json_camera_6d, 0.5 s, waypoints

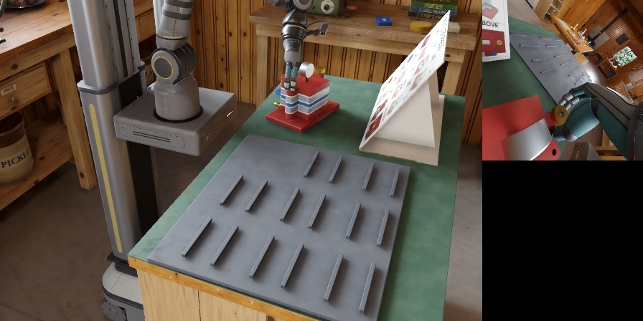R 140 -209 1293, 0 84 55, -24 53 -81, 44, tips 12 11 104, 18 67 105, 4 68 105. Base. Camera 657, -1 -84 -55
{"arm": {"position": [0.140, -0.209, 1.293], "rotation": [0.970, 0.133, -0.205, -0.244, 0.531, -0.811], "gripper": 0.044, "thumb": [0.012, 0.011, 0.104], "index": [0.018, 0.067, 0.105], "middle": [0.004, 0.068, 0.105]}, "base": [0.000, 0.000, 0.000]}

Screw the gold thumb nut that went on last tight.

{"arm": {"position": [0.139, -0.245, 1.270], "rotation": [0.970, 0.132, -0.205, -0.244, 0.531, -0.811], "gripper": 0.044, "thumb": [0.012, 0.011, 0.104], "index": [0.018, 0.067, 0.105], "middle": [0.004, 0.067, 0.105]}, "base": [0.000, 0.000, 0.000]}
